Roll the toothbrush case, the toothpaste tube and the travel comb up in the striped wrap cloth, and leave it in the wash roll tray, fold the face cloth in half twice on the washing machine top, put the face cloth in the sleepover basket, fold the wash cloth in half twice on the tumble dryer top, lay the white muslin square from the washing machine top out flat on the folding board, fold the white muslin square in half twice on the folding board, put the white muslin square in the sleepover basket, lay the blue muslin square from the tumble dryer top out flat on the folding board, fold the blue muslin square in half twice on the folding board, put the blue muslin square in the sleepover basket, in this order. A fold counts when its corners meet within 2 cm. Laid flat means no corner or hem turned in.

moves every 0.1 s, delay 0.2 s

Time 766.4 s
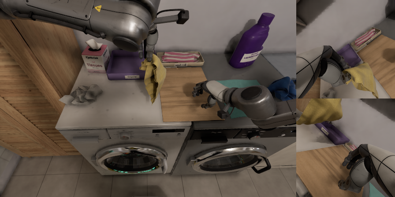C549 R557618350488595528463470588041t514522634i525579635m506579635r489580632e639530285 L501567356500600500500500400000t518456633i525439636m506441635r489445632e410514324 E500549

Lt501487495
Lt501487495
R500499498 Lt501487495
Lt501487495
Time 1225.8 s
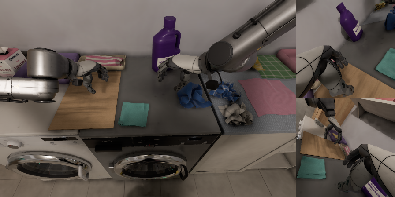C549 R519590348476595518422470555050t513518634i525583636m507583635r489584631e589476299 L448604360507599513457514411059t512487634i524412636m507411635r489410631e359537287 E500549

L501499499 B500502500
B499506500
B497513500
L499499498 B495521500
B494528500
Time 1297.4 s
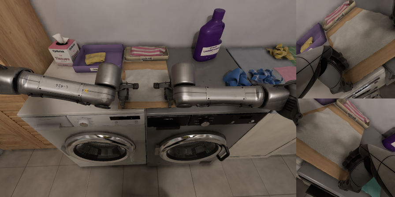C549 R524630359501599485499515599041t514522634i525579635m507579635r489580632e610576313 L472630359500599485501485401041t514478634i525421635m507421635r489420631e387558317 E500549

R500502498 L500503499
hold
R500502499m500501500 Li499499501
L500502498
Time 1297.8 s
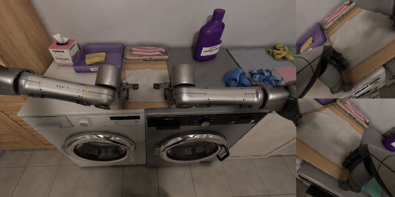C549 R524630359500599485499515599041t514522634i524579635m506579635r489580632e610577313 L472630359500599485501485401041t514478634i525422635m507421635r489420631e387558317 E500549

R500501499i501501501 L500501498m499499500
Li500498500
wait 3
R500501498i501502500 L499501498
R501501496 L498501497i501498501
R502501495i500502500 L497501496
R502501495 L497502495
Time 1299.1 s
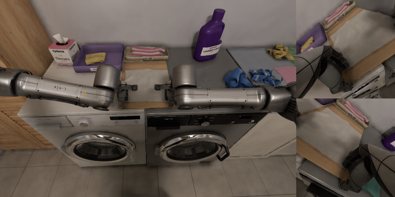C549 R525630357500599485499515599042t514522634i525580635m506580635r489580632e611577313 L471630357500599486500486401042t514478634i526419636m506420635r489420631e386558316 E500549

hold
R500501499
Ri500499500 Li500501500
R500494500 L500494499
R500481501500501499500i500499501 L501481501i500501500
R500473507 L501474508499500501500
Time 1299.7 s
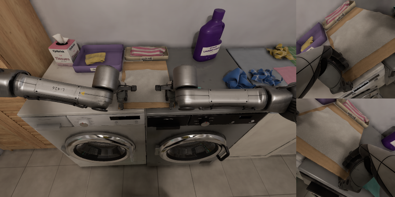C549 R526630357500599485499515599042t514522634i525580635m506580635r489580632e612577312 L470630357501599485500485401042t514478634i525420636m506420635r489420631e385558315 E500549

R500475516i500499500 L501475517m501500500
R500479525i500500499 L501480524
R499482528 L502482527
R499482529 L501482528
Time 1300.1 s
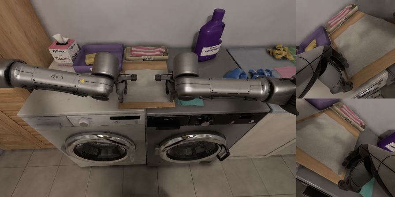C549 R526621362501599485500515599041t514522634i525579636m506580635r489580632e611572315 L470621362500599484500484401041t514478634i525421636m506420635r489420631e386553317 E500549

R499483527 L500481528
R500482527 L500481527e509488507
R500482527 L501481527e511488507
R501482527e489487509 L501482527e513490506
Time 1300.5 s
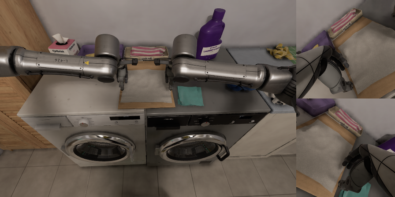C549 R525613374501599485500515599042t514522634i525579635m506580635r489580632e607567318 L471613374500599484500484401041t514478634i525421636m507420635r489420631e389548319 E500549

R500481527e487485510 L500482528
R500485521 L500486521
R500493509 L500493509
R500497501 L500497501
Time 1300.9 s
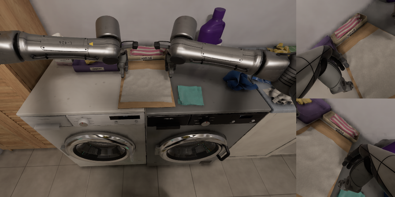C549 R525605386501599484500516599042t514522634i525579635m506580635r489580632e603560322 L471605386500599484500484401041t514478634i525421636m507420635r489420631e394542321 E500549

hold
hold
L500500499
hold
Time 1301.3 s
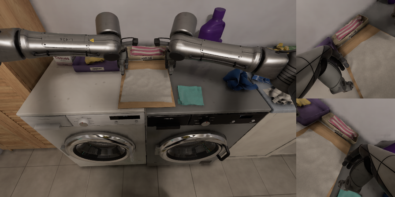C549 R525604387501599485500515599042t514522634i525579635m506580635r489580632e602559322 L471604387500599484500484401041t514478634i525421636m507420635r489420631e395541322 E500549

hold
hold
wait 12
R500509501502500500500 L501509501502500500500
R499519503504500500500 L502519503504500500500
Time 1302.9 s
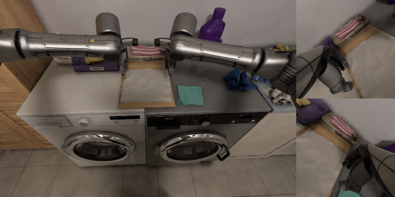C549 R525604387501599485500515599042t514522634i525579635m506580635r489580632e602559322 L471604387500599484500484401041t514478634i525421636m507420635r489420631e395541322 E500549

R499524504505500501500 L502524504505500499500
R499524503505500501500 L502523505506500499500
R499523502506500500500 L502522504506500500500
R499523502506500500500 L502522504506501500500
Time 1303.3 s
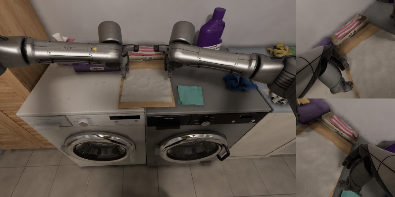C549 R525611389501599489500511599042t514522634i525580635m506580635r489580632e602564321 L472611389500599489500489401041t514478634i525421636m507420635r489420631e395546322 E500549

R500523502505500500500 L501523503505500500500
R500524502504500500500 L499523503504500500500e503516500
R500524501504500500500 L500524501504500499500
R500522500503500501500e498513497 L500522500504500499500
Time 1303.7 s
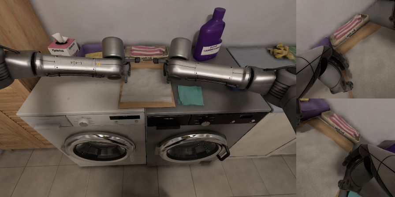C549 R525621391501600497500503600042t514522634i525580635m506580635r489580632e602571320 L472621392500600496500496400041t514478634i525421636m507420635r489420631e396554322 E500549

R500514499502500501500 L500515498502500500500
hold
hold
hold
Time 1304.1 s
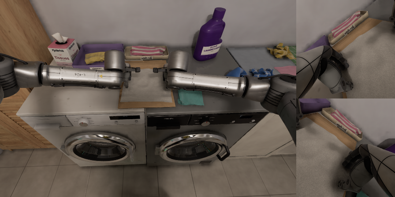C549 R525630391500600501500499600042t514522634i525580635m506580635r489580632e602576318 L472630392500600501500501400041t514478634i525421636m507420635r489420631e396560321 E500549

hold
R500500499 L499500500
R500502499 L500502499
R500503499 L500504499
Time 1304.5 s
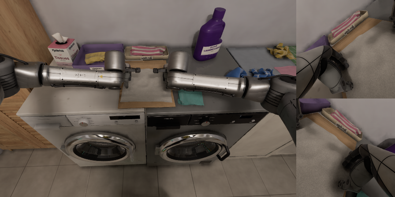C549 R525630392500600501500499600042t514522634i525580635m506580635r489580632e602576318 L472630392500600501500501400041t514478634i525421636m507420635r489420631e396560322 E500549

L500505499
R500504499
Rm500499500
L500504499
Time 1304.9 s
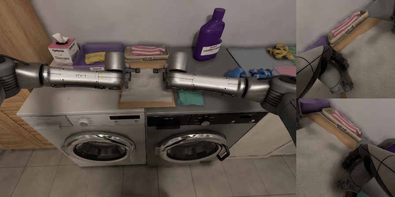C548 R525630392500600501500499600041t514522634i525580635m506580635r489580632e601577319 L472630393500600501500501400041t514478634i525421636m507420635r489420631e396561322 E500549

Rt500500501
hold
R500503499 L500503499
Li500499499
Rt500499500
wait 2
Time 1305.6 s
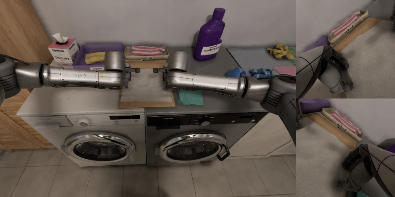C549 R525630392500600501500499600041t514522634i525580635m506579635r489580632e601577319 L472630393500600501500501400042t514478634i525421635m507420635r489420631e396561322 E500549

Lt500499500i500499501r500501500
R500503499500500500500m500501500 L500503498500500500500t500494499i500501500m500501500r500505500
R500503499499500500500 L500503499499500500500t501492499i500503500m500502500
Lt500493499
L500503499499500500500t500497500r500502500
R500503499m500501501 Lm500501500r500502500
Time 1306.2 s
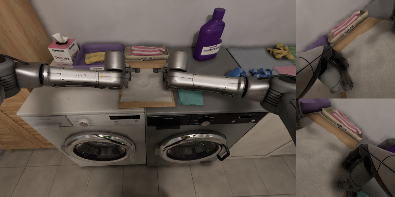C549 R525630392500600500500500600041t514522634i525580635m506579635r489580632e601576319 L472630393500600500500500400037t515474633i525420635m507421635r489424631e396561322 E500549

Lt499501500
Lt499502500
L500504498r500501500
Ri500500501
Lt500502501i500500501
R500504499499500500500
hold
R500504499 Li500501500
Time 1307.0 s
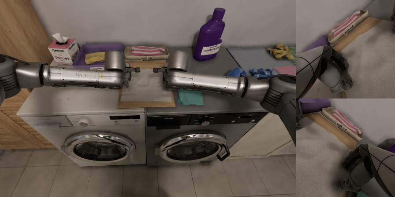C549 R525630392500600500500500600041t514522634i525579636m506579635r489580632e601576319 L472630393501600500500500400035t515473634i525421635m507423635r489427631e396561322 E500549

Ri500501500 Lm500501501r500501500
R500504499500500499500m500502501 L500504498
R500504498501500499500 L500504498500500500500
R500503498501500500500i500501500
hold
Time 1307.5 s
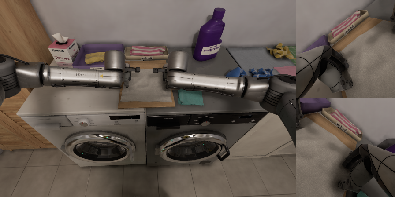C549 R525630392500600501500499600042t514522634i525579636m506579635r489580632e601577319 L472630393501600500500500400035t515474634i525421635m507424635r489428631e396561322 E500549

hold
L500503498
hold
hold
Lt500501500
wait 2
Rt500502500i500498500m500499500r500497500 L500504498
Rt500507499i500496499m500498499r500494500 L500504498500500500500m500499500r500497500
Rt501513498i500493499m500496499r500494500 Li500502500m499500500r500496500
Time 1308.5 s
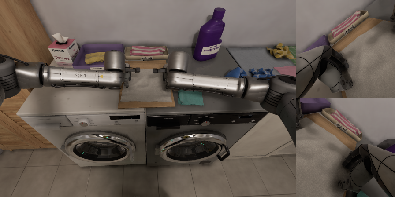C549 R525630392500600501500499600042t514522634i525580636m506580636r489580632e601577319 L472630393501600500500500400034t515474634i525422635m507424635r489428631e396561322 E500549

R500504499501500500500t502519496i499490498m500494499r500496500 L500503498501500500500r500496500
Rt501517496i499491498m500494499r500497500 Lt500500501i500503500m500502500r500499500
Rt500512497i499493498m500494499r500496500 L500504499t500496500m500501500r500504500
Rt499506498i500495499m500495499r500496500 L500504499t501489498i499506499m500503499r500505500
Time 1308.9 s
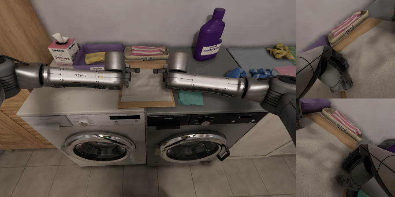C549 R525630392500600502500498600025t516533632i525572634m506576634r489574632e601577318 L472630393501600501500501400034t515473634i525423635m506424635r489424631e396561322 E500549

R501502499t499501500i500498500m500497500r500496500 L500503499501500501500t502481495i499510498m500506499r500505500
R500502500t498497501i500500501r500497500 L500503499t501482495
R500502499500500500500t498494503i500502502m500500502r500497500 Lt500491498r500503500
Rt498493503i501504502 Lt499501501i500501500r500503500
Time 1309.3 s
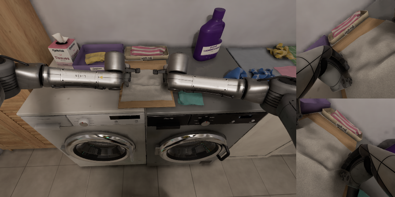C549 R525631392500600502500498600006t518544630i524565633m506569633r489569632e601577318 L472630393500600501500501400019t516464632i524430634m506427634r489429631e396562322 E500549

Rr500498500 Lt498505503i500499501r500503500
Rt499495502m500500501r500498500 Lt498506502i501498501r500503500
Rt499495502r500498500 Lt498505502m500501501
Rt499494502 Lt499504501r500502500
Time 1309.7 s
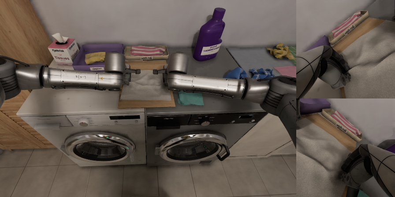C549 R524630392500600503500497600011t517540632i524566634m506568634r489566632e601577318 L472630393500600502500502400009t517458631i524434634m506431634r489433631e396562322 E500549

R501504499500500500500m500501501 L500502499500500500500t499504501r500501500
R501504498501500500500t499493502i500503501r500504500 L500503498501500500500t499507502i500497501m500499501r500497500
Rt499494502 L500503497502500500500t499506502r500497500
R501504498501500500500t499499501i500499500m501500500r500499500 L500503497502500500500t499501501i500500501m501500500r500501500
Rt500505499i500496499m500498499 L500504498502500500500t500495499i500505499m500502499
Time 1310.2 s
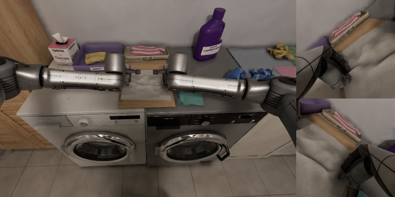C549 R525630392500600504499496600013t517539632i525569635m506568635r489566631e602578318 L472630393500600504500504400013t517461633i525432635m506432635r489433631e396562322 E500549

R501504499501500500500t501512496i499491497m500496498 L500504498502500500500t501488496i499509497m500505498r500503500
Rt501513496i499492498m500495499 Lt501487495i499509497m499505498r500502500
R500502500t500508497r500499500 L500503499501500500500t500491497i499505498m500503499
Rt499506498m500498500 Lt499496499i500503500
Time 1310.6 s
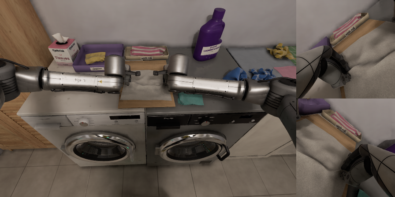C548 R525631392500600505499495600001t518547631i524563633m506565633r489564632e602578318 L472631392500600507500507400002t518454631i524437633m506435634r489436631e395563321 E500549

Rt499505498r500498500 Lt499497499i500502500
Rt499501500i500499500m500499501 L500502499t499498500i500502500m500501501r500501500
Rt499499501i500500501m500500501 Lt499500500i500501500
Rt499504499i500497499m500499500 Lt499494498i499504499m500502500r500502500
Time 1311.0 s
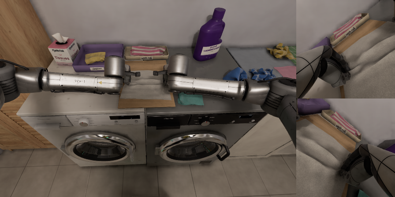C549 R525631392500600505499495600000t518547631i524562634m507564633r489563632e602578318 L472631392501600508500508400000t518453631i524438634m507436633r489437631e395564321 E500549

R500503499t500510496i499494498m500497499r500499500 L500503499t500491497i499506498m500503499
Rt500511496i499493498m500496499r500498500 Lt500491497
Rt500510496 Lt500491496i500506498
Rt500510496 L500504499t500491496i499507498m500503499r500501500
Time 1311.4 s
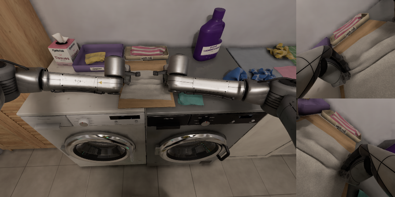C549 R525631392500600506499494600000t518547631i524562634m507563634r489562632e602578318 L472631393501600508500508400000t518452631i524438634m507437634r489438631e395564321 E500549

Rt500511496 Lt500491496i499507498
Rt500511496 Lt500491496
Rt500511496m499496499 Lt500491496
Rt500511496r500499500 Lt500491496
R500503499498500500500t500509496r499500500 Lt500491496
R501502500493500500500t499502499i500497499m500499500r500502500 Lt500491497
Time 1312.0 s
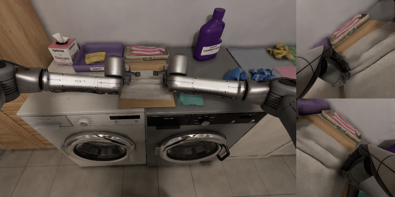C548 R525630392500600506499494600000t518547632i524562634m506563634r489560631e602578318 L472631393501600508500508400000t518453631i524438634m507437634r489439631e395564321 E500549

R501502500489501499500t498493502i501501501m500502501r500505500 Lt500490497
R500502501489500499500t498490502i501503501m501503501r500505500 Lt500490496
R500502499492500500500t498487502i501506501m501506501r500506500 Lt500490496m500504499
R500502498t499492501i501508501 Lt500490496
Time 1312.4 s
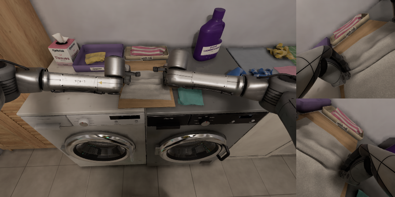C549 R525630392500600496500504600003t517543633i524561634m506563634r489563631e600576319 L472631393501600508500508400000t518452631i524438634m507437634r489439631e395564321 E500549

R500502497i501508502m500506502 Lt500490496
R500502497t500498500i501509502m500507502r500502500 Lt500490496i499508498
R500502496t499497500i501511502m500508502r500504500 Lt500490496
R501502497i501511501m500509501 Lt500490496r500501500
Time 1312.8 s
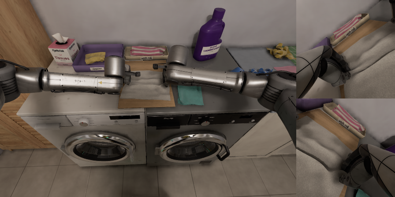C548 R524630392500600491500509600016t516533634i525565635m507567635r489568631e599575320 L472631393501600508500508400000t518452631i524438634m507437634r489439631e395564321 E500549

R501502497502500500500i501510501 Lt500489496
R501503497506500500500t500499500 L500504498t500489496
R501504497508500500500t500499500i500506501m500504501 Lt500489496
R501504497509500500500i500504501m500502501 Lt500489496m499504499
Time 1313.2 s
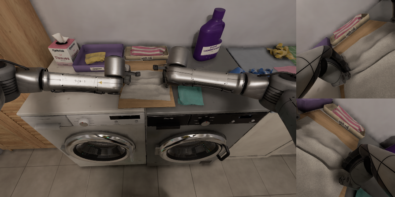C549 R525630391500600494500506600027t515531634i525574635m507574635r489572631e600575320 L472631393501600508500508400000t518453631i524438634m507437634r489440631e395564321 E500549

R500503497507500500500t500504499i499500500m500501500r500498500 Lt500489495
Rt501508499i499494499m500497499 Lt500489495
Rt501512497i499491498m500495498 Lt500489495i499509497r500501500
Rt501513497i500491498m500495499 Lt500489495
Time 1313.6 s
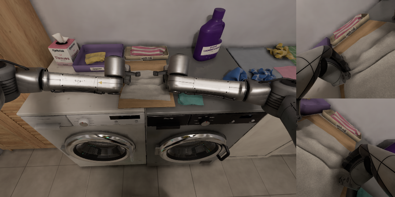C548 R524630390500600505500495600028t516532634i525576636m507576635r489571631e603579317 L472630393501600508500508400000t518452632i524438634m506438634r489440631e395564321 E500549

Rt500508498i500495499r500499500 Lt500489495
R500500500501500500500t499501500i500499500m500499500 Lt500488495
R500500499t498497502i500501501r500498500 Lt500488495
Rt498495502i500502501m500500501r500498500 Lt500488495
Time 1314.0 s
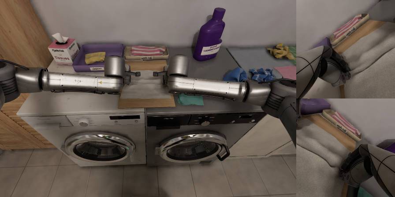C549 R525630390500600505500495600008t518544631i524567634m507570634r489569631e603579317 L472630393501600508500508400000t518453631i524438634m506438634r489441631e395564321 E500549

Rt498494502r500498500 Lt500488495
Lt500488495
R500502500t498493502r500501500 Lt500488495
R500502501t498492502i501499500m500498500 Lt500488495
R500503501t499496501i501500500m500500501r500499500 Lt500488495
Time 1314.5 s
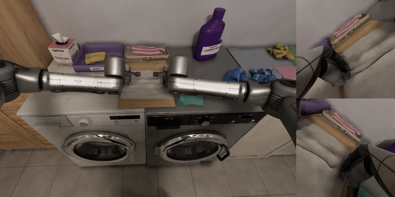C549 R525630390500600506500494600012t517542632i524569635m507570635r489567631e603579317 L472630393501600508500508400000t518453632i524438634m506438634r489441631e395564321 E500549

R500503501t500503499i500497499m500499499r500498500 Lt500488495
R501503501t500511497i499494498m500497499 Lt500488495
Rt501514495i499492497m500496498 Lt500488495
R500502501t500511496i499494498r500499500 Lt500488495
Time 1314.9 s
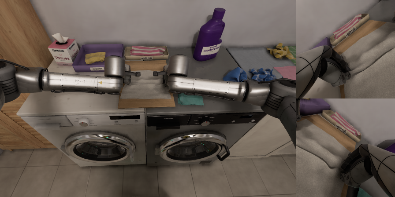C549 R524630391500600505500495600010t517542632i525567634m507569634r489566631e602579317 L472631393501600508500508400000t518453632i524438634m506438634r489441631e395564321 E500549

Rt500507497i499495499m500498500 Lt500488495
Rt499506498 Lt500488495
Rt499506498r500499500 Lt500488495
R500501499t499505498i500496499 Lt500488495
Rt500508498i500495499m500498500r500498500 Lt500488495
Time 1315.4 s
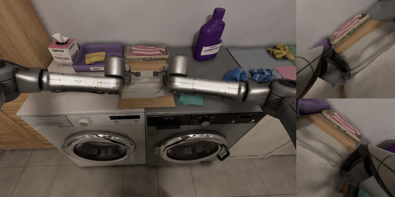C549 R525630391500600506500494600001t518548631i524564634m507566634r489565631e602579317 L472630393501600508500508400000t518453632i524438634m506438634r489441631e395564321 E500549

R500502499t500508497r500499500 Lt500488495
R500503499t500509496i499494498m500497499r500499500 Lt500488495
Rt500510496i499493498m500497499r500499500 Lt500488495
Rt500510496 Lt500488495
Rt500510496r500499500 Lt500488495
Rt500510496 Lt500488495
Rt500510496 Lt500488495
Rt500510496 Lt500488495
Rt500510496i499493498 Lt500488495
Rt500510496 Lt500488495
R500498500t500510496m500497499 L500499498t500488495
R500489500498500499500t500510496 L499490498497500501500t500488495
R500481501t500509496i499493498r500499500 L499482499497501501500t500488495m500504498
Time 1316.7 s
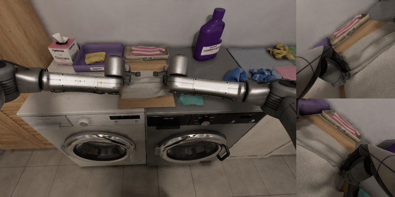C549 R525630391500600506500494600000t518548631i525563634m507565634r489562631e602579317 L472630393501600508500508400000t518453632i524438634m506438634r489441631e395564321 E500549

R500475501498500500500t500509497 L499476498497501500500t500488495
R501475500498500500500t500509497 L499476496497500500500t500488495
R501476499498500500500t500510496i499492497m500498500 L499476496497500500500t500488496e501481503
R501479496498500500500t500510496r500499500 L499478495497500500500t500488496
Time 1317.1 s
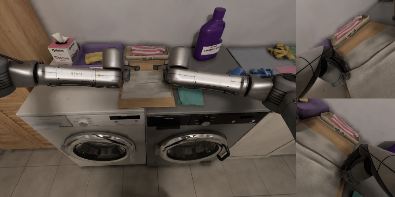C549 R525623391500600503500497600000t519549631i525563634m507562633r489562631e602575318 L472623392500600504500504400000t518453632i524438635m506438634r489441631e394559321 E500549

R500479492497500499500t500510496 L499479492496500500500t500488496
R500480489497500499500t500510495i498491497r500499500e500485504 L499480489496500500500t501488495
R499480488497500500500t500510495m499498499 L499480488497500501500t501488495m500505499
R500480488497500500500t500510496 L500479487497500501500t501488495r500501500
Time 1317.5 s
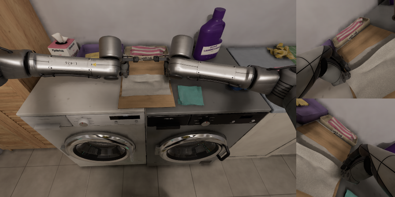C549 R525614389501600499500501600000t519550631i525563634m507562634r489561631e603570319 L471615389500600499500499400000t518452632i524438635m506438634r489441631e393552321 E500549

R501480488496500500500t500510496 L499480487497500500500t501488495i499510497m500505498
R500480488496500500500t500511496m500499500 L499481488496500500500t501487495
R500480488497500500500t500510496 L499480489496500500500t501487495m500505498
R500480488497500500500t500510496 L500480488497500500500t501487495i499510496
